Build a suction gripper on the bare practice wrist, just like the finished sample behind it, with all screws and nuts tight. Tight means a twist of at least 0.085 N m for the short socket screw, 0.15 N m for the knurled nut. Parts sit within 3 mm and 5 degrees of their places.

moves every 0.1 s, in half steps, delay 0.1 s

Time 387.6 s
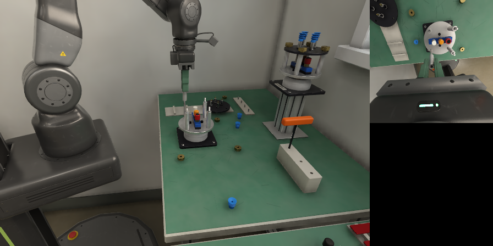C531 R501569419499600499510499401013e441445396

R498530499
R494546500
R494554500
R496546499
R496538499
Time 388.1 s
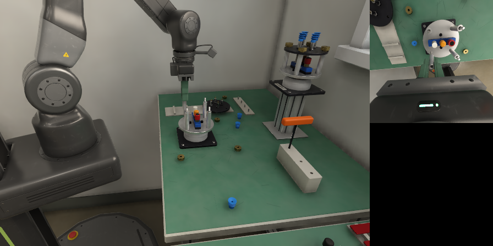C531 R500580419500600499510499401013e448448401

R498528499
R498520499499500502514
R498512499500500500510
R498506499
hold
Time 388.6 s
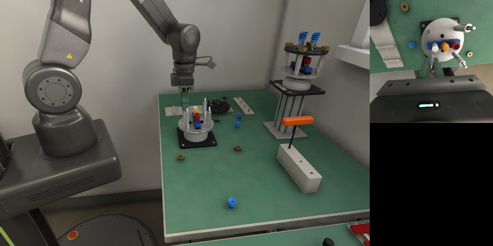C531 R500586419499600499510499401021e453450404

hold
hold
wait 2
R500490500
R501476503
R499454502
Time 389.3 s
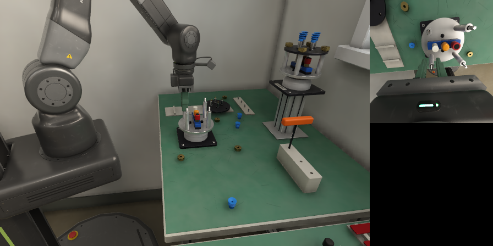C531 R500585419499600499510499401023e451449403

R499434504
R506412511
R517408523500500500540
R537452550500500500540
R551508575500498500540
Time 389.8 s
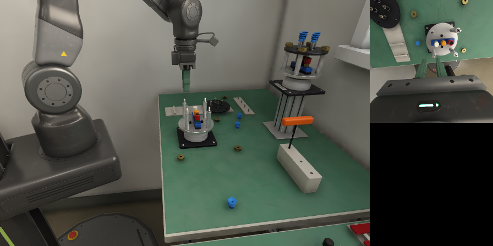C531 R503565423500600500510500401023e441445397

R560546583500498500540
R561558577500500500540
R560558574
R559556576
R560556578503498499500
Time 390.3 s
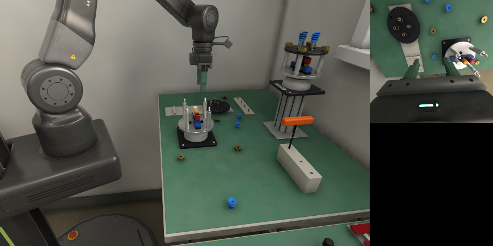C531 R520578444499600499511499401071e461458416

R559558580
R553558574501498498500
R546554565
R534546545
R520536527
